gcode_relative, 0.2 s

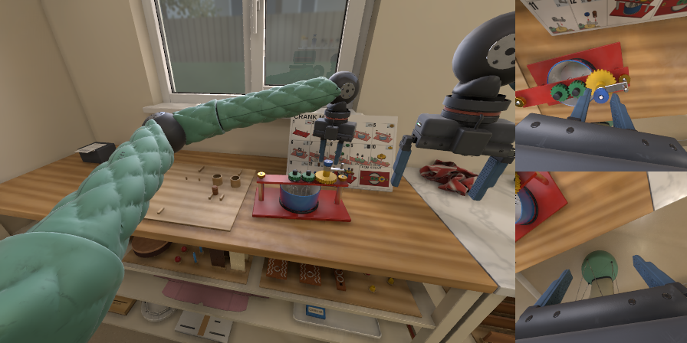R 557 -149 261, 0 0 -100, 0 -100 0, 110. L 778 40 185, 0 0 -100, -15 -99 0, 35. Base. Camera 148 33 460, 82 33 -48, 37 -93 0

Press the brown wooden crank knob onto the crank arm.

T1 G91 G1 X0.0 Y-0.6 Z-0.1
T2 G91 G1 X-2.5 Y12.1 Z10.3 A0.1 B0.1 C1.9 S34.9
